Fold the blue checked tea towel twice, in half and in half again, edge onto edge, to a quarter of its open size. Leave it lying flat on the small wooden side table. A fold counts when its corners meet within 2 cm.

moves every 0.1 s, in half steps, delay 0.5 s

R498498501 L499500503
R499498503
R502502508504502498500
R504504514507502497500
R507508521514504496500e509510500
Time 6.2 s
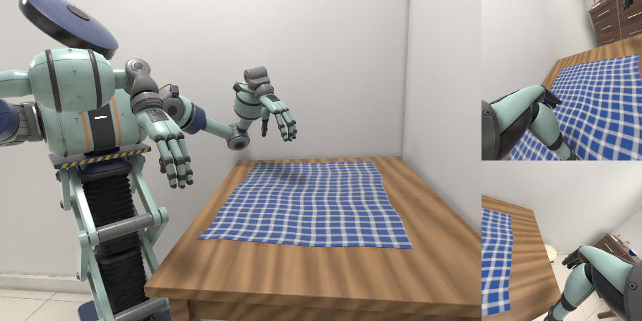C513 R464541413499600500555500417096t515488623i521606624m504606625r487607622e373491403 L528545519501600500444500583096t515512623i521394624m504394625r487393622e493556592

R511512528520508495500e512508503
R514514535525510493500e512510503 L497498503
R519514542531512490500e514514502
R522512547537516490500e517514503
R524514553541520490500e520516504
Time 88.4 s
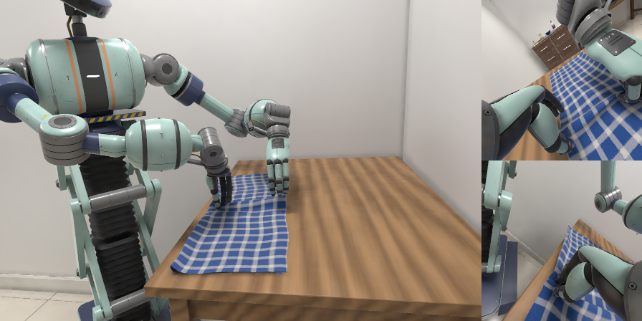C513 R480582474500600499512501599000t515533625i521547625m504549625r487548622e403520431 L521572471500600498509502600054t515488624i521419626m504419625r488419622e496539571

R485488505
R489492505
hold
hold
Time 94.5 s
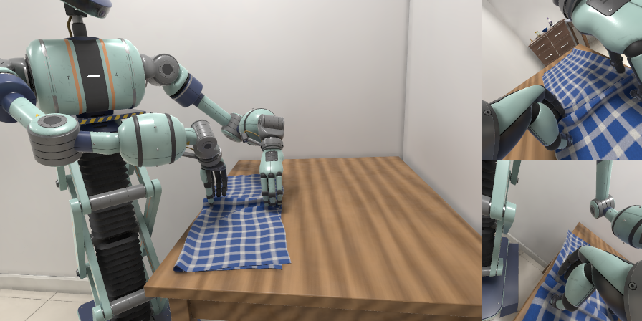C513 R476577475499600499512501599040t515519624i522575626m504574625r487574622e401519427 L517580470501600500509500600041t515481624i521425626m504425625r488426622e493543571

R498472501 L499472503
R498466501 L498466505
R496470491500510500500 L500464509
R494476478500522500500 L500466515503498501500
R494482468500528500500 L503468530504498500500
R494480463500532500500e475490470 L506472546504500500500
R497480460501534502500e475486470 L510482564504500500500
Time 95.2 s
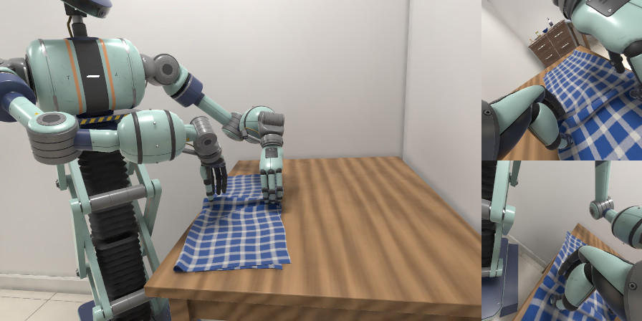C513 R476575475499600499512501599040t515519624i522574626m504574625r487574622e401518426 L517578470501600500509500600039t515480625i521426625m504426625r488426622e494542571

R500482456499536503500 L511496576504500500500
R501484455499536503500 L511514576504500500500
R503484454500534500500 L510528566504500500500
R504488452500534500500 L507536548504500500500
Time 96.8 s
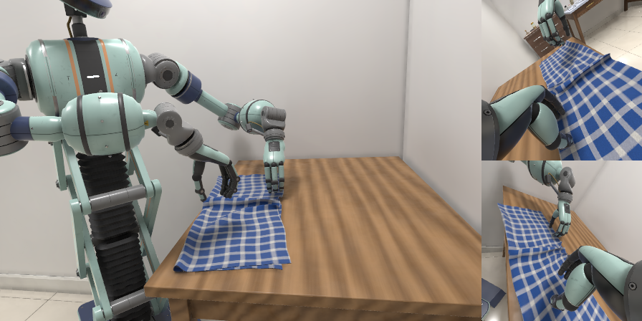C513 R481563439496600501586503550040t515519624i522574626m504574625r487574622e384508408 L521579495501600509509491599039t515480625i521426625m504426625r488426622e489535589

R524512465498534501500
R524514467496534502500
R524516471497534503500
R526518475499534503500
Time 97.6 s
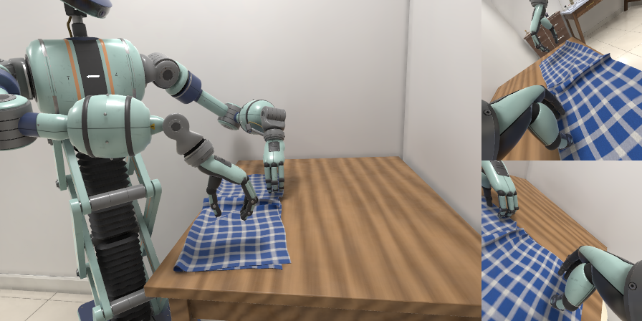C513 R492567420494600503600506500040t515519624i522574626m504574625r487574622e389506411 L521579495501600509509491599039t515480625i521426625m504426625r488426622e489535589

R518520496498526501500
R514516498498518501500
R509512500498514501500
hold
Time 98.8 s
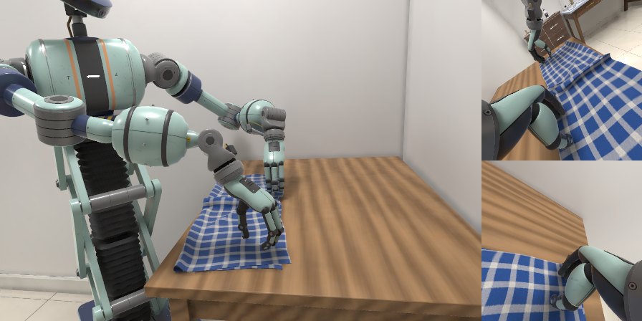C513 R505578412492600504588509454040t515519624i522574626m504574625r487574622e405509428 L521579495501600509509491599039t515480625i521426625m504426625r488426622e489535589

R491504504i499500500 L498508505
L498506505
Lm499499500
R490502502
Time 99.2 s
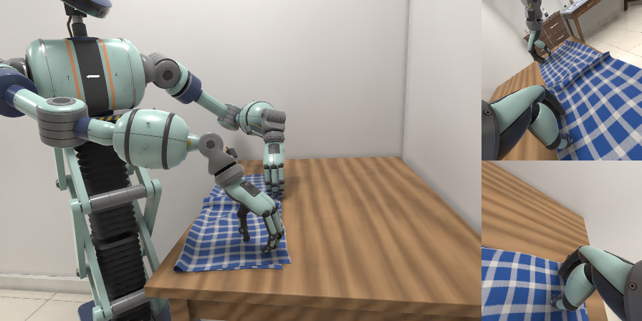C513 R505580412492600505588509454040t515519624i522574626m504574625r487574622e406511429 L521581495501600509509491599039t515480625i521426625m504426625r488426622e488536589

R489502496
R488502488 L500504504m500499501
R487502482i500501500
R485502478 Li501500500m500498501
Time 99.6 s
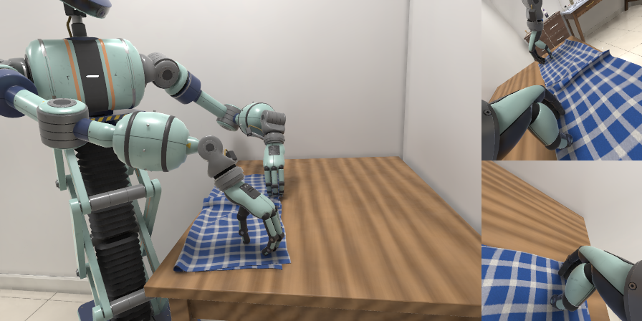C513 R505581412493600504588508454040t515519624i521574625m504574625r487574622e406511429 L521582495501600508509492599039t515480625i521426625m504427625r488426622e488536589

R485502476
R484502474502502504500i500503501
R483502477m500501501
R480502485i500504501 L499506503
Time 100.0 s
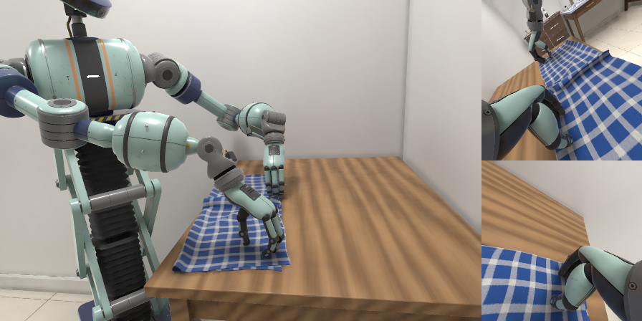C513 R505582410493600504588508454039t515519624i521573625m504574625r487574622e406511429 L521582495501600508509492599039t515480625i521426625m504426625r488426622e488536589

hold
Ri500505501 Li500500501
R482502504499500503500m499502501
hold
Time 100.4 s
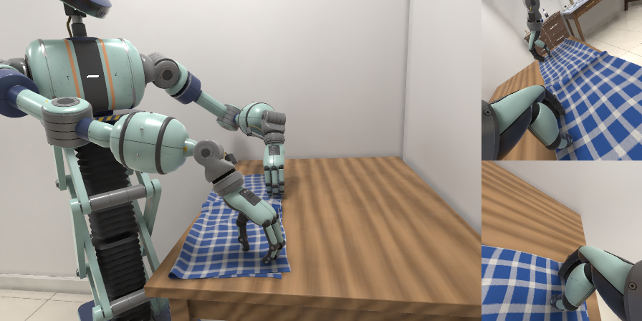C513 R505581404492600505588509454038t515519624i521572625m504573625r487574622e407511431 L521582495501600508509492599039t515480625i521426625m504426625r488426622e488536589

Li500499500m499498501
R481504507i500505500m500502500
hold
hold
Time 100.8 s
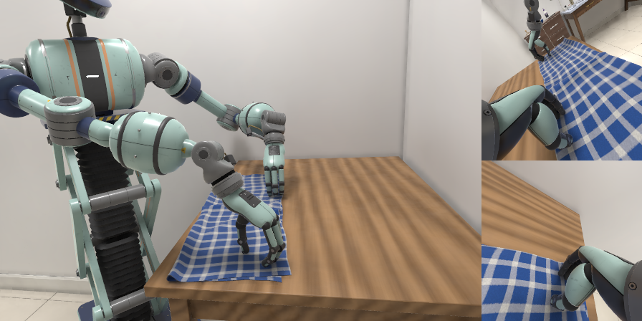C513 R505581402492600505588509454039t515519624i521573625m504573625r487574622e408510432 L521582495501600508509492599039t515480625i521426625m504426625r488426622e488536589

R480502500497502499500i500505501 Lm500497501
R479502497497502497500 Li500498500
R476502491498500496500
R475502489499500498500 L500504504
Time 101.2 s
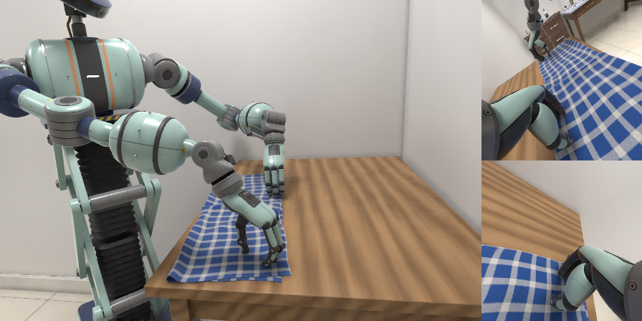C513 R505581402492600504588509454039t515519624i521573625m504574625r487574622e408510432 L521582495501600508509492599039t515480625i521426626m504426625r488426622e488536589

R475500489i499502500 L498504505
R477502489i499500500
R479502488m500499500
R480500490i499499500 Lm500498502
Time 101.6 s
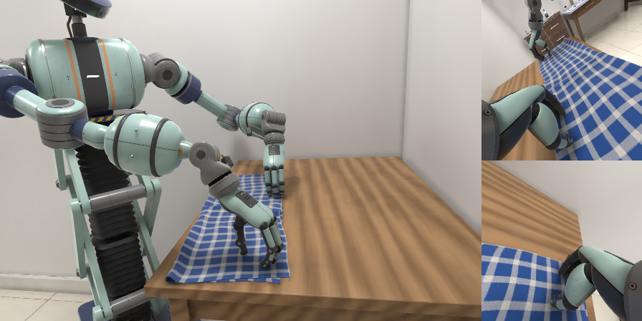C513 R504581401494600503588507454041t515519624i521575625m504575625r487574622e406511429 L521582495501600508509492599039t515480625i521426625m504426625r488426622e488536589

R481500493i499498500m500499500
R484502494 L499506503
Ri499498500 Li500501500
Ri499498500 Lm500498501
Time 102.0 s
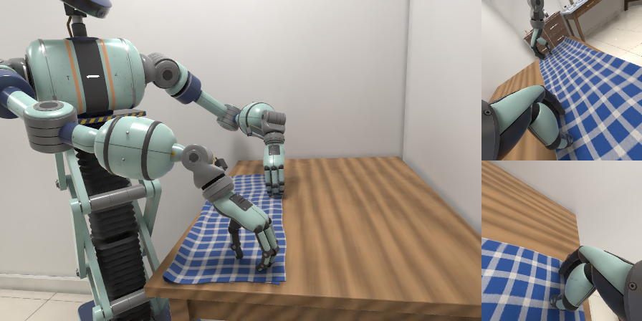C513 R501582398495600503589505454042t515519624i521577626m504575625r487574622e402512425 L521582495501600508509492599040t515480625i521425625m504425625r488426622e488536589

hold
hold
hold
R487492501 L498496505
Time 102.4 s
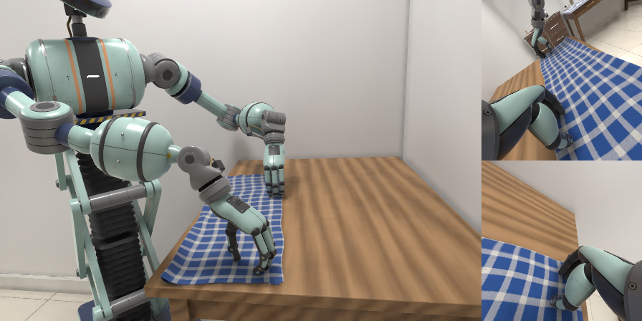C513 R500582396495600503589505454040t515519624i521575625m504574625r487574622e401512423 L521582494501600508509492599040t515480625i521425625m504426626r488426622e488536589

R487482501498500501500 L497484503
R491476504500492500500 L497472495
R491474509502482499500 L496464482498500501500m500501499
R490472511501474497500i501500500 L492464464m500502499
R487472515499468498500 L489466443496500502500
R484472518500466500500 L487472424
R481472522502466499500 L485480414496502500500
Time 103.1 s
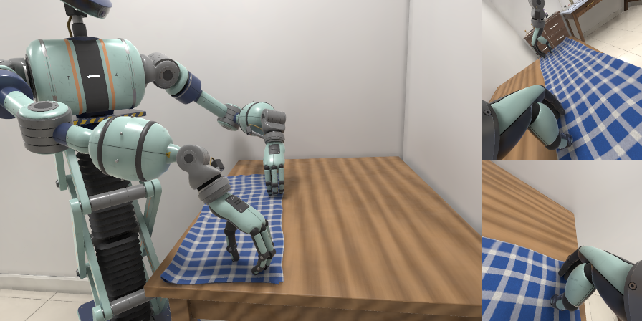C513 R500581395495600502589505454039t515519624i520574625m504574625r487574622e400511422 L521580495501600508509492599040t515480625i521426625m504424627r488426622e488535589

R480472529501466497500 L486490423
R477474532501466497500 L488500435496500500500
R476476535502466499500 L491508456496500500500
R476478540502466499500 L494514472
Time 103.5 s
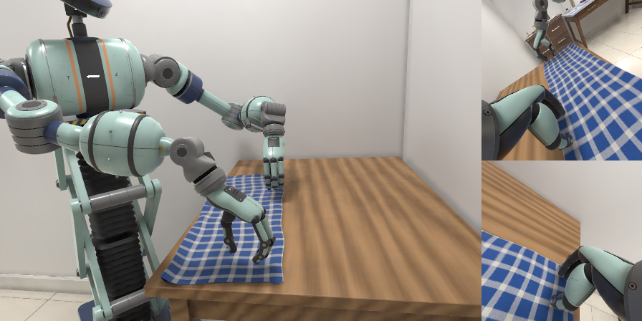C513 R499576397496600502596505471039t515519624i521574625m504574625r487574622e397510419 L520573486500600507509493599040t515480625i521426625m504426626r488426622e494535583

R475480542500464500500 L497512488
R474482545502464499500e500500500 L497504499
R473484547502466499500
R472486550500466500500 L499498503498500501500
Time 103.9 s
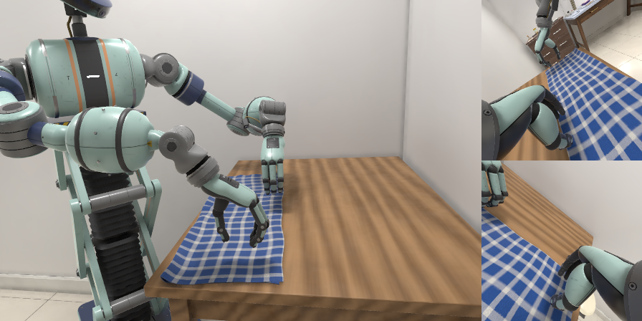C513 R495571401497600501600503496039t515519624i521574625m504574625r487574622e391511414 L518571469500600505510495599040t515480625i521426625m504426626r488426622e499538568

R473488552500466500500
R474490554502466499500
R473494556502466499500
R474496558500464500500
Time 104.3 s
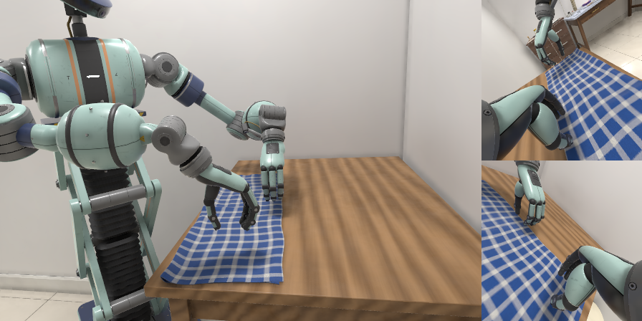C513 R491567410497600501597503523039t515519624i521574625m504574625r487574622e387511411 L517574464500600504510496599040t515480625i521426625m504426626r488426622e498540564

R475496560500466500500
R476500562500466500500
R478504563500466500500e518508516
R481506564500466500500e521506517
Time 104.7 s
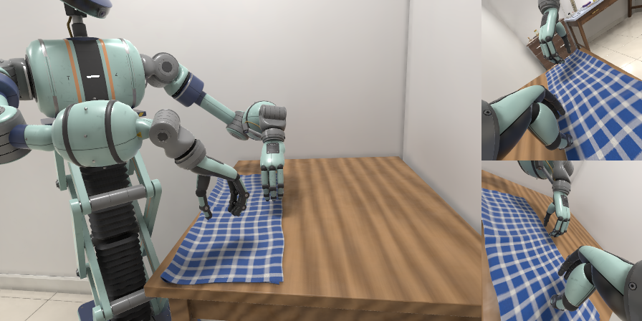C513 R486565420498600500588502547039t515519624i521574625m504574625r487574622e384512409 L517573464499600504510497599040t515480625i521426625m504426626r488426622e498541564

R483508563500466500500
R484514565500464500500
R485516564500464500500
R489518567500466500500
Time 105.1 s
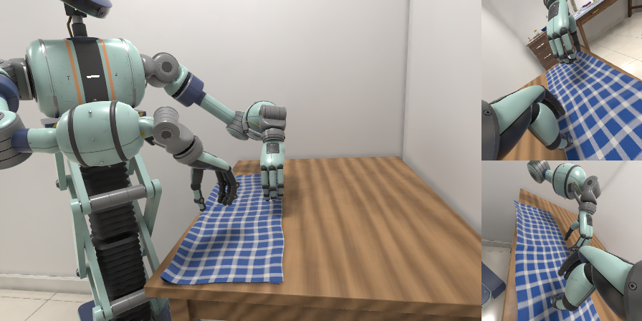C513 R480565433499600500573501569039t515519624i521574625m504574625r487574622e384515410 L517573464499600503510497599040t515480625i521426625m504426626r488426622e498541564

R493522565500466500500e537506533
R496526563500466500500e544494533
R499524555500470500500e543498535
R502522547500474500500e538508540
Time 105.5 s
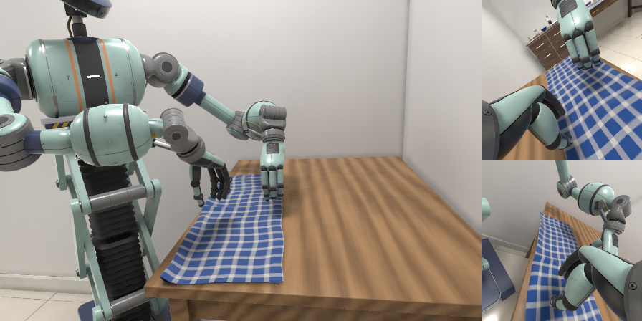C513 R477566444499600499555501583039t515519624i521574625m504574625r487574622e387516413 L517574464499600504510497599040t515480625i521426625m504426626r488426622e498541564

R501520539500478500500
R500516529500484500500
R499508516
hold
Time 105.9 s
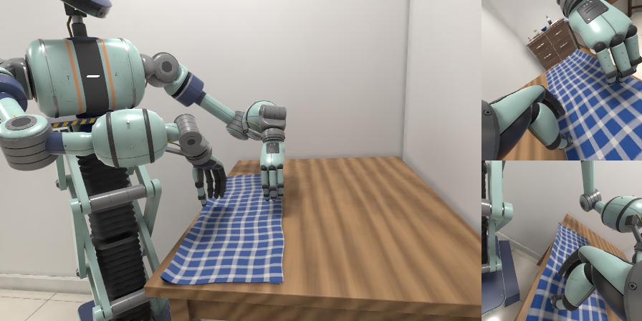C513 R475572460499600499528501596039t515519624i521574625m504574625r487574622e393517418 L517573464500600503510497599040t515480625i521426625m504426626r488426622e498541564

hold
hold
R496502502499498498500
R495510504
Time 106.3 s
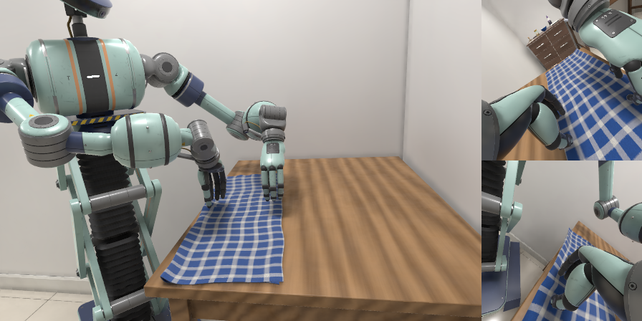C513 R476577468499600499512501599039t515519624i521574625m504574625r487574622e399519425 L517573464499600504510497599040t515480625i521426625m504426626r488426622e498541564

R494518505
R495520504
R499518503
R499514503
R496510502
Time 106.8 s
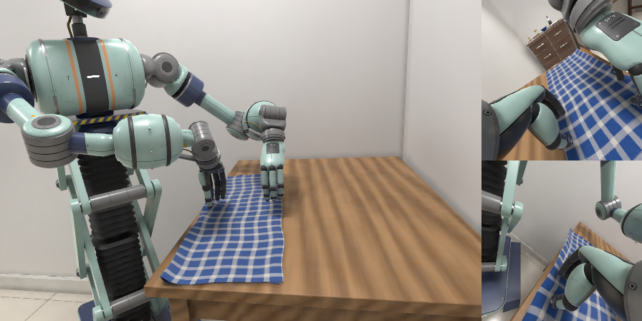C513 R476578469500600499510501599039t515519624i521574625m504574625r487574622e399519425 L517573464499600504510497599040t515480625i521426625m504426626r488426622e498541564

R496510500i500501500
Ri500502500
R496508502t500501500
R496506502m500502500
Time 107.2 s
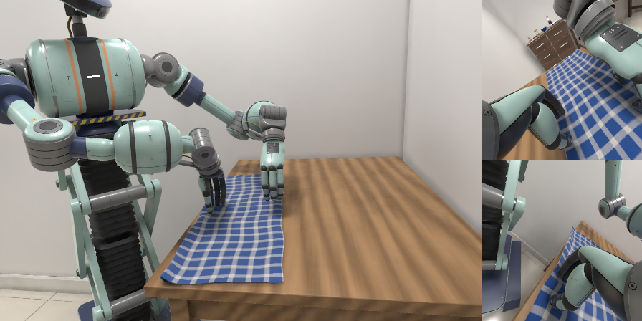C513 R475582469500600499510501599039t515519624i521574625m504574625r487574622e399522426 L517573464499600504510497599040t515480625i521426625m504426626r488426622e498541564

Rm500502501
Ri500503501
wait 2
Rt500504500i500498500m500497500r500496500
R496506502500500500500t500505500i500496500m500495500r500495500
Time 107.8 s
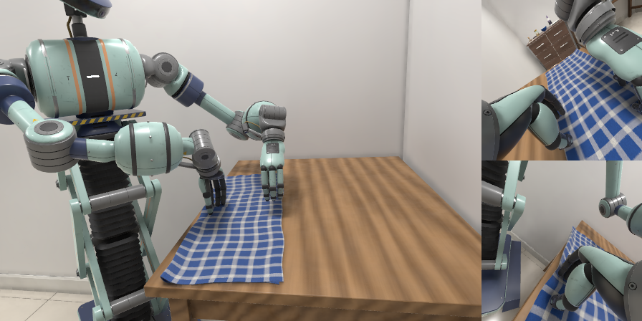C513 R475582469501600499510500599039t515519624i521573625m504573625r487574622e399522427 L517573464500600504510497599040t515480625i521426625m504426626r488426622e498541564

Ri500496500r500495500
R497506499t500505500i500496500m500495500r500495500
Rt500505500i500495500m500495500r500495500
Rt500505500m500495500r500495500
Rt500506500i500495500m500495500r500495500
Rt500506500i500495500m500495500r500495500
Rt500507500i500495500m500495500r500495500
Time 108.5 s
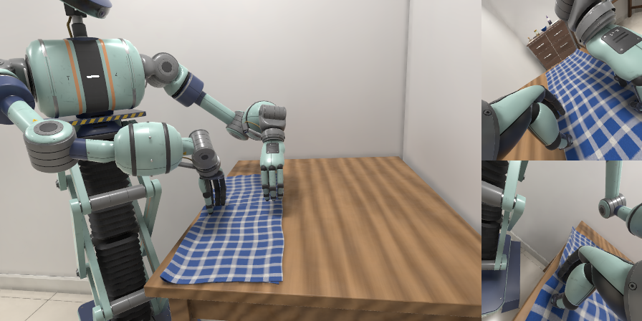C513 R475582470501600500510500599034t515521624i521570625m504570625r487570622e398522427 L517573464499600503510497599040t515480625i521426625m504426626r488426622e498541564

Rt500507500i500495500m500495500r500495500
Rt500502499i500495500m500494500r500495500
Ri500495500m500494500r500495500
Ri500495500m500494499r500495500
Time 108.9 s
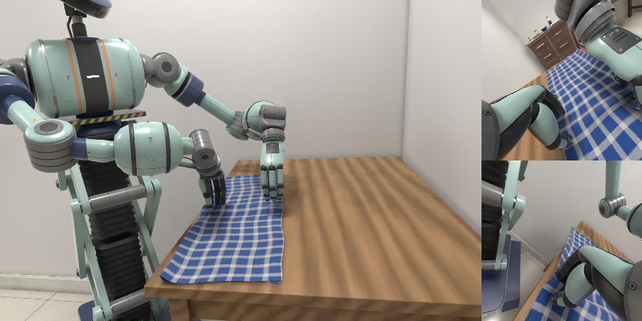C513 R476582469501600500510500599026t515524625i521565625m504565625r487563622e399522427 L517573464500600503510497599040t515480625i521426625m504426626r488426622e498541564

Ri500495500m500494500r500495500
Ri500495500m500494500r500494500
Ri500494500m500494500r500494500
Ri500495499m500494499
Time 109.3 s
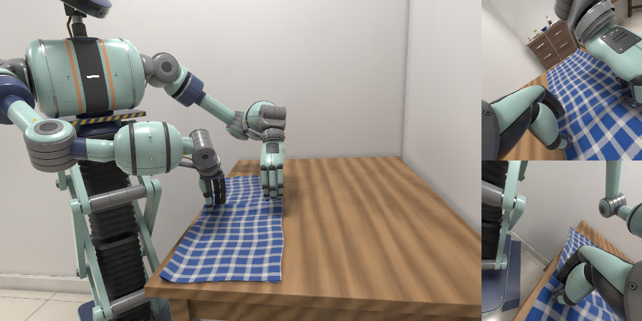C513 R476582469501600499510501599017t515526625i521559626m504558626r487556622e399522427 L517573464500600503510497599040t515480625i521426625m504426626r488426622e498541564

Rt500503500m500499499
Rt501516497i499494498m501496498
Rt503530490i498487494m501493496
Rt505541482i498479489m501488494
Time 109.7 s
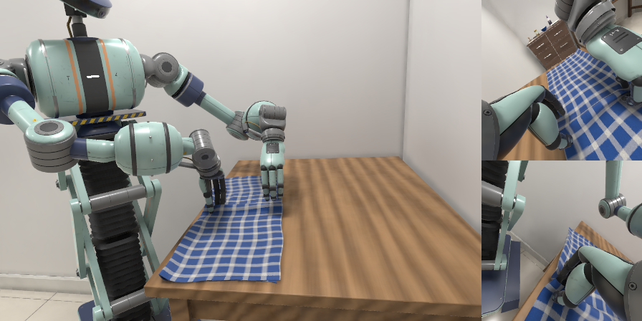C513 R476582470501600500510500600011t515526624i521552626m504552626r487550622e399522427 L517573464500600503510497599040t515480625i521426625m504426626r488426622e498541564

Rt505538482i499478489m501489494
hold
Rt504537482i499478488m499489494
Rt504538481i497478488m500488494
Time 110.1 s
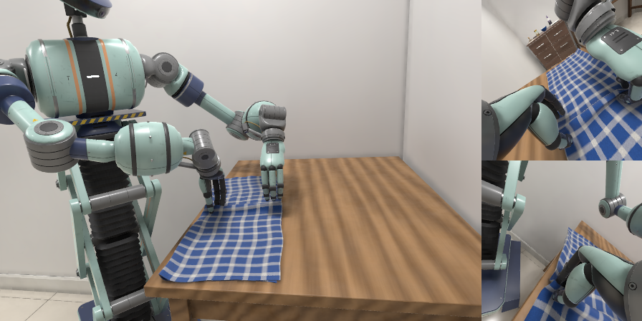C513 R476582469501600500510500600006t515529624i520549625m504549625r487547622e399522427 L517573464500600503510497599040t515480625i521426625m504426626r488426622e498541564

Rt504539481
hold
L499502503
Rt504539481 L494520501499498498500
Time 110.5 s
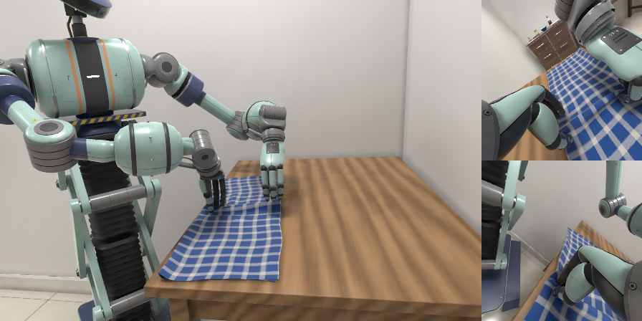C513 R476582469501600500510500599000t516533624i521547625m505548625r487547622e399522427 L517573464500600503510497599040t515480625i521426625m504426626r488426622e498541564

L491536500499496498500
L492536502499496498500
L496526502
L499518503
L502516504
L499512503
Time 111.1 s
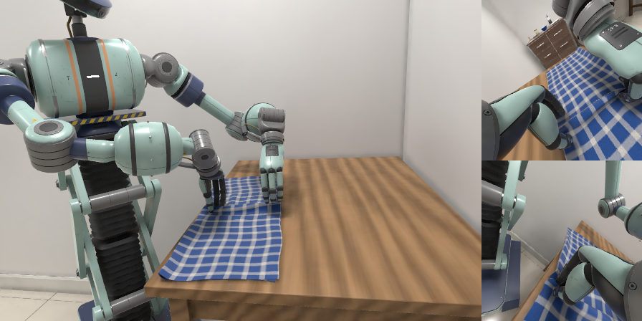C513 R476582469501600500510500599000t516533624i521547625m504547625r487547622e399522427 L516576464500600503509497600040t515480625i521426625m504426626r488426622e497541564

L500510504
R496506502501500502500
L500508504
L500506504m500499501
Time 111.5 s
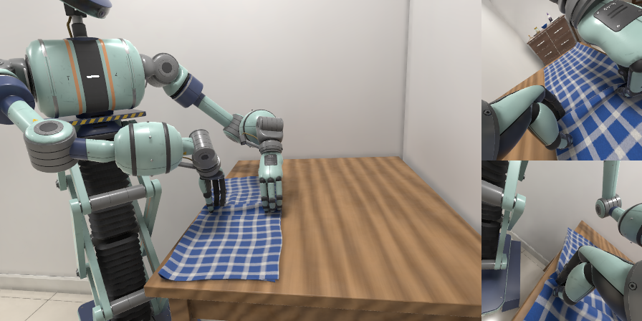C513 R476582469501600500510500599000t516533624i521547625m504547625r487547622e399522427 L516582464501600503508497600039t515480625i521426625m504426626r488426622e495544565

hold
Li500499500m499498501
hold
hold
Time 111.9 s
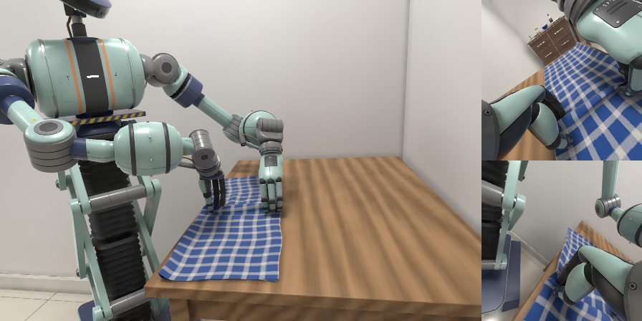C513 R476582469501600500510500600000t516533624i521547625m504548625r487547622e399522427 L516582464501600502508498600039t515480625i521426625m504427625r488426622e495544565

Lt500499500m500499501r500501500
L501506506t500495500i500504500m500503501r500504500
L500506509503500501500m500504501r500505500
L501506513t500495500i500505500r500505500
L500506513t500495500i500505500m500504500r500505500
L500506513m500505500r500505500
L500506513t500495500i500505500r500505500
L502506514t500495500i500505500m500504501r500505500
L502506514i500505500m500504501r500505500
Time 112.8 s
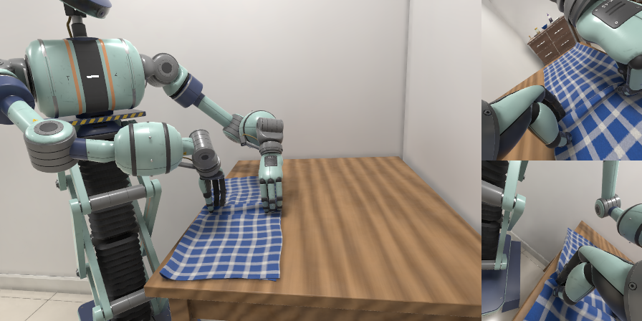C513 R476582469501600500510500600000t516533624i521547625m504547625r487547622e399522427 L516582464501600502508498600032t515476625i521429625m504430625r488430622e495544565

L500506515t500495500i500505500m500504500r500505500
L500506513t500495500i500506500m500505500r500505500
L500506513t499495500i500506500m500505500r500505500
L500508513t499494499i500507499m500505500r500505500
